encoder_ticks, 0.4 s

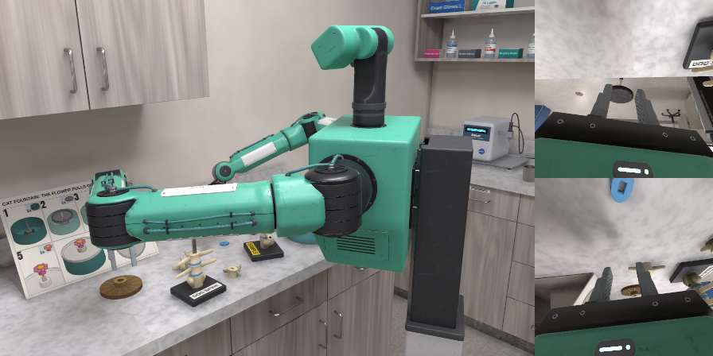R joints 89 51 -108 95 106 -43 -36, 638 -216 82, 17 49 -85, -94 34 0, 38. L joints 87 27 -94 77 92 -111 -172, 622 203 155, -34 31 -89, -67 -74 0, 38. Torso joints 758. Base. Camera -117 1036 679, 36 -89 -28, -93 -37 -3
3057,2630,814,3134,3256,1555,1637,38,3040,2350,981,2921,3099,782,96,38,758,0,0,2048

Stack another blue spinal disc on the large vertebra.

3066,2706,751,3209,3100,1674,1894,38,3041,2350,981,2921,3099,781,96,38,757,0,0,2048
